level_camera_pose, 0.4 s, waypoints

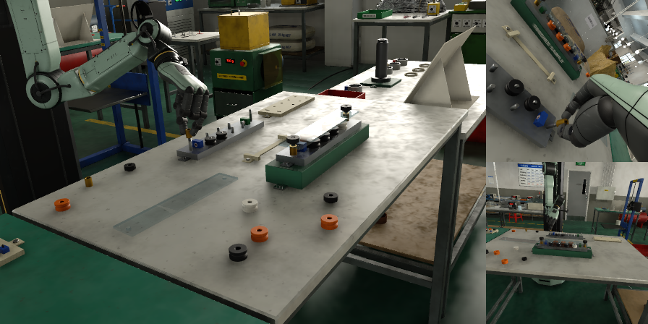R -159 361 1155, -13 95 -28, 79 -7 -61, 1, tips 19 42 148, 22 71 149, 8 54 76, -14 51 68. Base. Camera 435, -2 37 93, 100 6 0
R460590539487595472579493439001t500500500i500500500m500500500r500500500 B500500500

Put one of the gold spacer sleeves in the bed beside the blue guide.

R460591539487595472579493439000t505519494i502483494m500499500r500499501
